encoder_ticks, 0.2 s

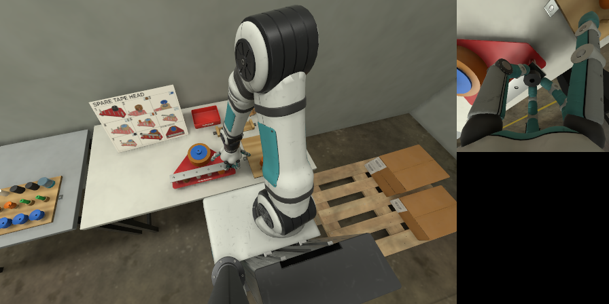R joints -11 24 142 0 13 -160, 367 60 984, 0 0 -100, -99 14 0, 30, tips 0 -22 146, 99 -32 141, 12 19 145, -14 19 146, -89 -29 145. Torso joints 848. Base. Head -15 61. Camera 5 170 1776, 47 -13 -87, -26 -97 0
1923,2326,3667,2046,2200,222,30,0,-22,146,99,-32,141,12,19,145,-14,19,146,-89,-29,145,848,0,0,2048,1877,2741

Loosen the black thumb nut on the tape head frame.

1922,2326,3668,2040,2199,431,45,0,-31,146,105,-34,136,17,26,146,-18,25,146,-102,-33,138,848,0,0,2048,1878,2741
